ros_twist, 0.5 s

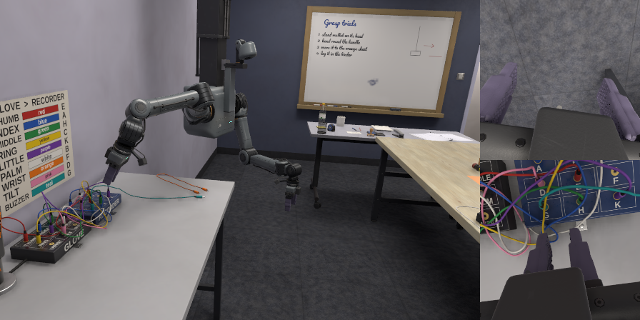R 43 -845 957, -41 -14 -90, -34 94 1, 23. L 489 48 614, 0 0 -100, 0 -100 0, 94. Base. Camera 992 -1809 1436, -39 88 -29, 91 42 5

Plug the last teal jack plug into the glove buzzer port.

right_twist: {linear: {x: 0.099, y: 0.173, z: 0.042}, angular: {x: 0.23, y: -0.63, z: 0.05}}
right_gripper: {position: 0.031}
left_twist: {linear: {x: 0.000, y: 0.000, z: 0.000}, angular: {x: 0.00, y: 0.00, z: 0.00}}
left_gripper: {position: 0.094}
cmd_vel: {linear: {x: 0.000, y: 0.000}, angular: {z: 0.000}}
